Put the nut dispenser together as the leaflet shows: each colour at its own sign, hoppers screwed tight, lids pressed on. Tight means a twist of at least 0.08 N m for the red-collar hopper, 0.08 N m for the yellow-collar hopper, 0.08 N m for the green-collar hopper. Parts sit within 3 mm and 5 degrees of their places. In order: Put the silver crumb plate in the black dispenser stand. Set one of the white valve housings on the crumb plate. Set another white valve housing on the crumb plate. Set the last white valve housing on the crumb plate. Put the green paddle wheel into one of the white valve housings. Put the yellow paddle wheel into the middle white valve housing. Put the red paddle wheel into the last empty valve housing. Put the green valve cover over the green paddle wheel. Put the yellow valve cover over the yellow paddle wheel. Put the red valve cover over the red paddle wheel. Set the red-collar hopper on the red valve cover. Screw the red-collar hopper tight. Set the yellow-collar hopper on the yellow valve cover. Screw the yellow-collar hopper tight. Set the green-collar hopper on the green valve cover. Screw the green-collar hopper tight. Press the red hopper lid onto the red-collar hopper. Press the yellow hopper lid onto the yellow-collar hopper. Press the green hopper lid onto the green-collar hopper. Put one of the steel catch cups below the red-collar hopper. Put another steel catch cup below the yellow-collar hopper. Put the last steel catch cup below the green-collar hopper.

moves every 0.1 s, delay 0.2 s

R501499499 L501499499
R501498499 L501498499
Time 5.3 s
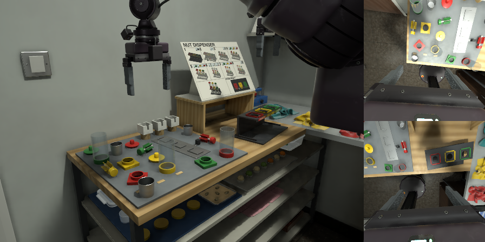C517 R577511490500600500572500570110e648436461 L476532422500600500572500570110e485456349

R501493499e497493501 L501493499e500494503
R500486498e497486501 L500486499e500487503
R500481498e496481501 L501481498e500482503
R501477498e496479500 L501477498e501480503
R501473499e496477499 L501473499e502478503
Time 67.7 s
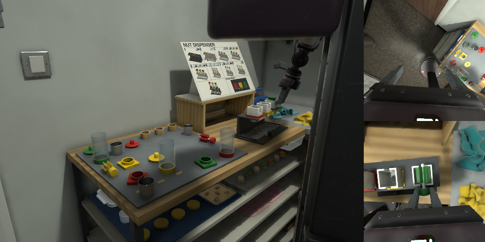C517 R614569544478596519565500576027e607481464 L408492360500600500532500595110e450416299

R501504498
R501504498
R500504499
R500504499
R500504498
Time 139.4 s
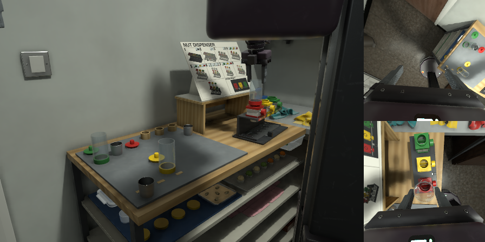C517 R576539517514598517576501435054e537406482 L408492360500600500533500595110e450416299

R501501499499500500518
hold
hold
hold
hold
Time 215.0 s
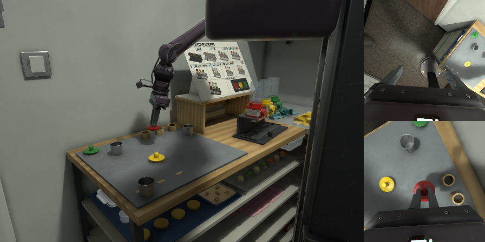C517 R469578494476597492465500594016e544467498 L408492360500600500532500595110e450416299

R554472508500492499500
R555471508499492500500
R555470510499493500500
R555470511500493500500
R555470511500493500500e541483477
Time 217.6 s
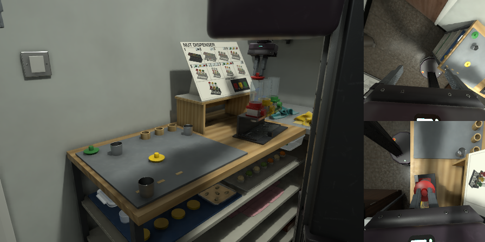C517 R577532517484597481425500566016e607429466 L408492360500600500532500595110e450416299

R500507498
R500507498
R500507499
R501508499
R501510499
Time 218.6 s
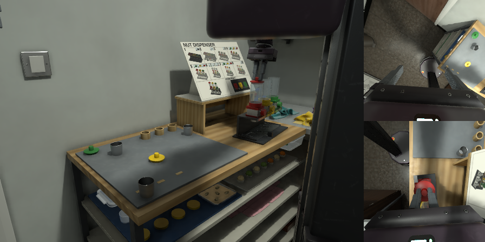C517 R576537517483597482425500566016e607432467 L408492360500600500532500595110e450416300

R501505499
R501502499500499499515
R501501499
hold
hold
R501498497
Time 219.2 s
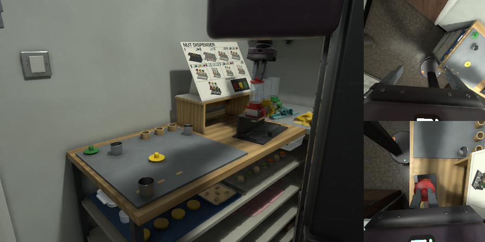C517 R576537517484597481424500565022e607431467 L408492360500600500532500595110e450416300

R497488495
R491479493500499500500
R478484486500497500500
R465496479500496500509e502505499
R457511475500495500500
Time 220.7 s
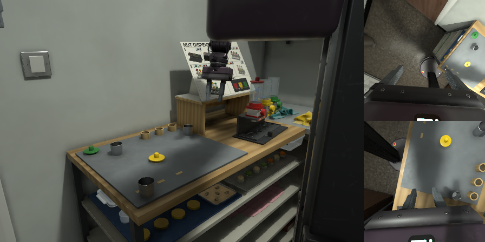C517 R525555488488597478412500548040e592444486 L408492360500600500532500595110e450416299

R455525470500494500500
R453526470500495501500
R451526471500495501500e441528511
R452527473501494500500e438527505
R454526475501494500500e441526499
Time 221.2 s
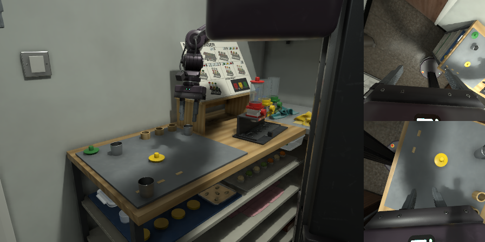C517 R499570472491597477408500538040e566459498 L408492360500600500533500595110e450416299

R462524478500495501500e452522495
R470519482500496501500
R481514487
R489510492501499500500
R496505496
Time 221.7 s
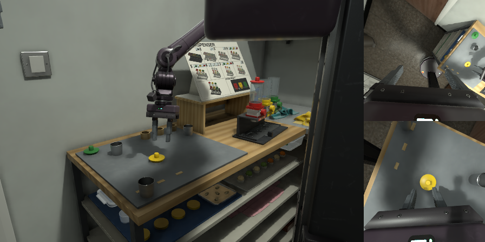C517 R476585459493597476404500529040e538471497 L408492360500600500533500595110e450416299

hold
R501499500500500501500
hold
hold
R501508499
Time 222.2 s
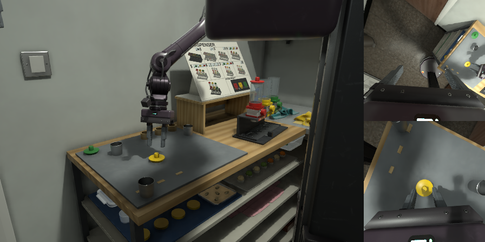C517 R473587457493597477404500528040e533474495 L408492360500600500532500595110e450416299

R501516499
R501518498
R500517498500500500500
R501513499
R502508499
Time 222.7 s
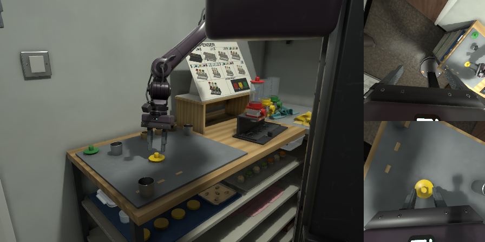C517 R473593457493597476404500528040e532477494 L408492360500600500532500595110e450416299

R502504499
hold
R500499499500500500468
hold
hold
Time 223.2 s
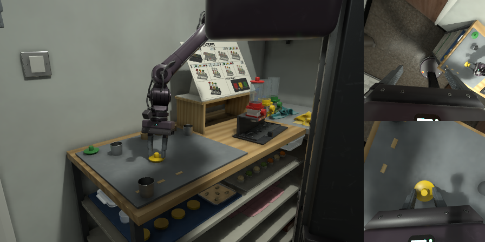C517 R473597457493597476404500528040e530479493 L408492360500600500533500595110e450416299

R501499500
hold
hold
hold
hold
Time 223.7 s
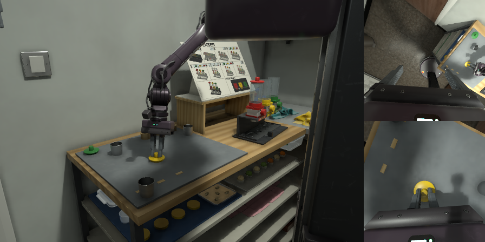C517 R473597457493597476404500528016e530479493 L408492360500600500533500595110e450416299

R505487503500499500500
R511475507500497500500
R524469515500494500500
R538468522500491500500
R545467526500488500500
R547466527500487500500
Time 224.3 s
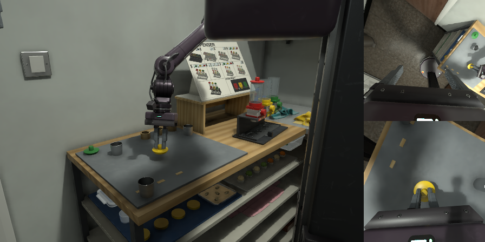C517 R478589461494597476403500523016e537473496 L408492360500600500532500595110e450416299

R548466527499487500500
R548466527499487500500
R547466527500487499500
R547467527500487499500
R546467527500487499500
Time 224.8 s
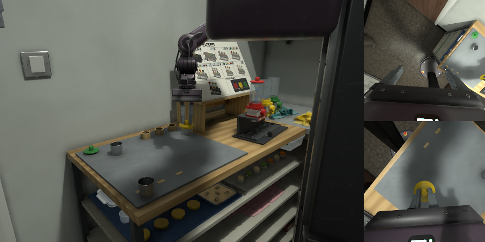C517 R504570477499597475400499500016e564459498 L408492360500600500532500595110e450416299

R546467527500487499500
R546467528500487500500e534491482
R547467528500487500500e529486482
R548466527500488499500e520474484
R548466527500488499500e511464486
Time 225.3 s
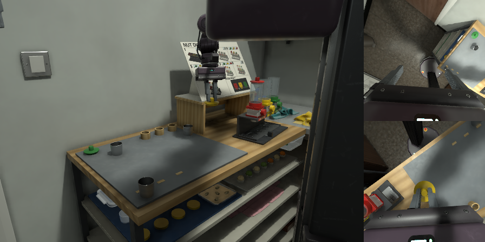C517 R529552493506597476403500475016e587450489 L408492360500600500532500595110e450416299

R547467527500487500500e503460487
R546467528500487500500e497455487
R548470530500487500500e491457489
R550473531500486500500e491469491
R551484531501486500500
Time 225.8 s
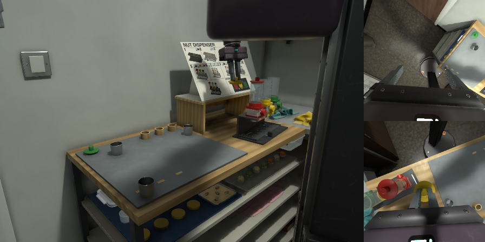C517 R554534509511597478412500453016e593429480 L408492360500600500532500595110e450416299

R552496531501486500500
R549504529500486499500
R543508526500488499500
R531509518501492500500
R519509510501495500500
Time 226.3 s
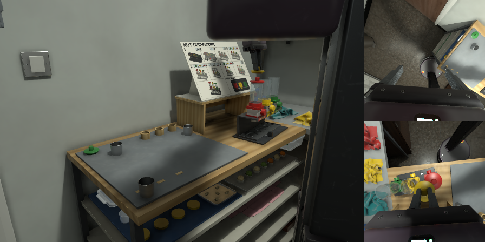C517 R581528527517597482427499431016e589420479 L408492360500600500532500595110e450416299

R511506504501496500500
R506504501
hold
R502500499
hold
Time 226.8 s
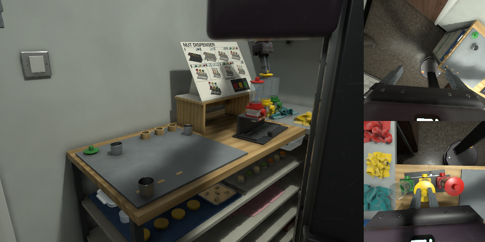C517 R591532534518597484434500424016e587423482 L408492360500600500532500595110e450416299

hold
R500504497
R500508495
R500509496
R501507498
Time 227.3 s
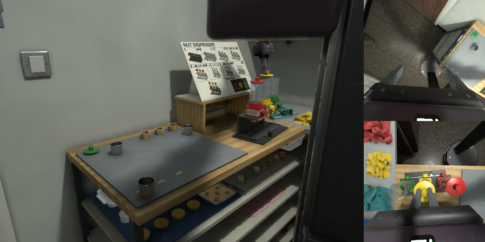C517 R592533534518597484434500425016e587423482 L408492360500600500532500595110e450416299

R501506498
R501506498
R500507498
R500510498
hold
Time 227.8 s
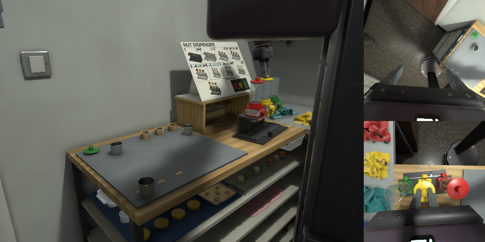C517 R592537534518597484434500425016e587425483 L408492360500600500532500595110e450416299

hold
hold
R501505498
R501502498499499500515
R501501498
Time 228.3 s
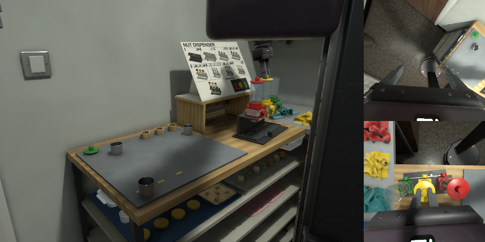C517 R592537534519597484434501425016e586426483 L408492360500600500532500595110e450416299

R501501498500500500500
hold
hold
hold
R500499498
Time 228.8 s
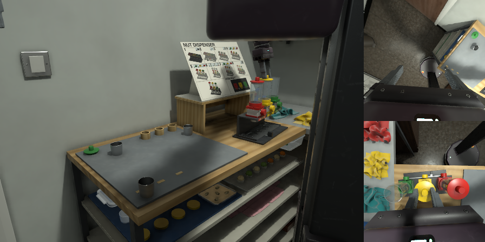C517 R592537534519597484434500424031e587425483 L408492361500600500533500595110e450416299

R500489498
R500477498e503491494
R499465497
R499457497
R501458497
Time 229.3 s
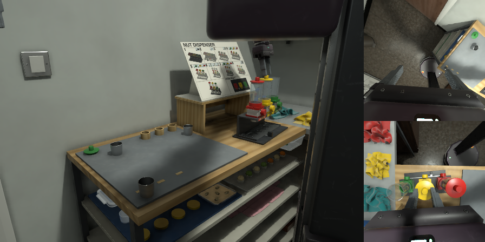C517 R592533534519597484435500424031e587423482 L408492361500600500533500595110e450416299

R500464498
R501474500
R501483500
R501492499
hold
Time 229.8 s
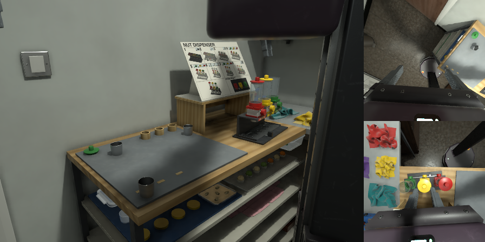C517 R591513533519597484435501424031e586413476 L408492360500600500532500595110e450416299

hold
hold
hold
hold
R501501499 L501502499
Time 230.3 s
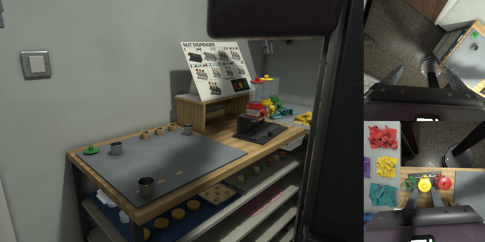C517 R591511533519597484435500424031e586412475 L408492360500600500533500595110e450416299

R501507499e500511501 L501508499e499509503
R501516498e500520501 L501516498e500518503
R500522498e499524501 L501522498e499523502
R501524499e499524503 L501525498e498523502
R501524498e500523503 L501525498e498522502
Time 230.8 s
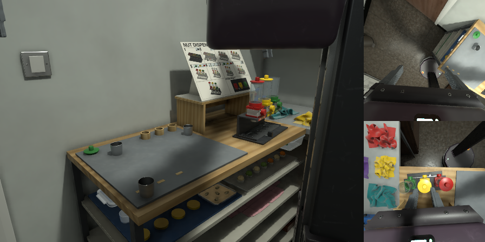C517 R591516533519597484435500424031e586416476 L408497360500600500533500595110e450420299

R501520498e499521502 L501521498e499520502
R501517498e498519501 L501516498e500519503
R501511498e498516500 L501510498e501516503
L501504499
hold
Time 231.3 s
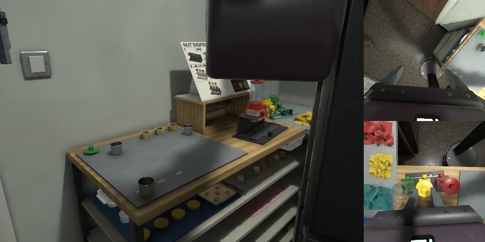C517 R591528533519597484435500424031e586428476 L408509360500600500532500595110e450432299

hold
hold
hold
R486500494500506500500
R469501488500513500509e495498502
R456506484500519500500e493498504 L500500498
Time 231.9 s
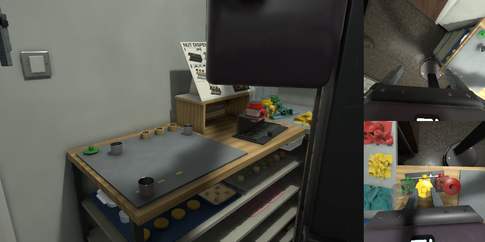C517 R591528533519597484435500424031e586430475 L408509360500600500532500595110e450434299

R447510481500523500500e494503506
R442514480500524501500e496508509
R442516481500524501500e496511511
R444518481500525500500e499517513
R444519481500525500500
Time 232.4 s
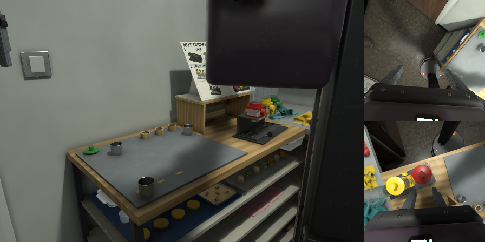C517 R567533525512597478412500452040e584431477 L408509360500600500532500595110e450434299

R443519481500525501500
R442519481500525501500
R443518481500524500500
R444518481500524500500
R444518482500525500500
